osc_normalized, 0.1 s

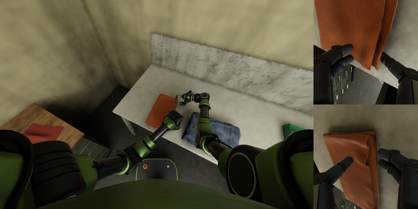R 649 -201 60, 26 48 -84, -33 -77 -54, 46, tips 0 -32 146, 12 30 147, -12 31 147. L 417 -76 42, 25 43 -87, -34 -80 -50, 46, tips 0 32 146, 12 -31 147, -12 -31 147. Base. Head 0 57. Camera 103 -2 862, 54 0 -84, 0 -100 0

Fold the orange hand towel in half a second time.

[0.000, 0.000, 0.000, 0.000, 0.000, 0.000, 0.26, 0.000, 0.000, 0.000, 0.000, 0.000, 0.000, 0.000, 0.000, 0.000, 0.009, 0.019, 0.003, 0.000, 0.000, 0.000, 0.27, 0.000, 0.000, 0.000, 0.000, 0.000, 0.000, 0.000, 0.000, 0.000, 0.000, 0.000, 0.000, 0.000, 0.000]
